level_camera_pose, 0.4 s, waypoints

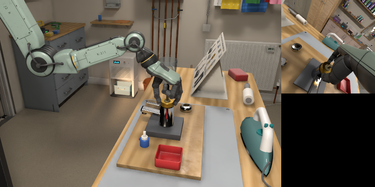R 104 460 928, 0 100 -1, 97 0 -22, 27, tips 20 25 148, 20 87 150, 8 54 76, -13 51 68. Base. Camera 607, 0 42 91, 100 0 0
R526615482500600499597500478027t500500500i500500500m500500500r500500500 B500500500

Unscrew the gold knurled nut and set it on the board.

R526615482500600500596500528012t500515497i502483496r500500501
